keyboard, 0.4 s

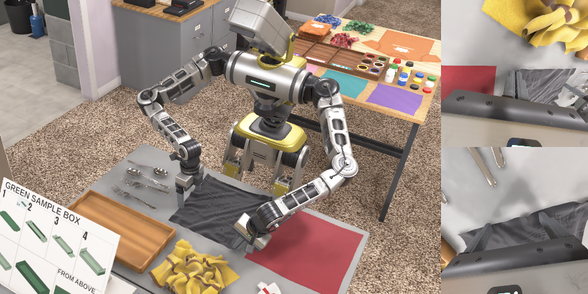R -57 1119 1210, 0 100 0, 51 0 86, 99. L 110 1111 976, -36 91 22, -78 -42 46, 2. Base. Camera 1952, 3 59 80, 100 -5 0

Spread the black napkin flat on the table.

R> a8 w4 x1 L> x2
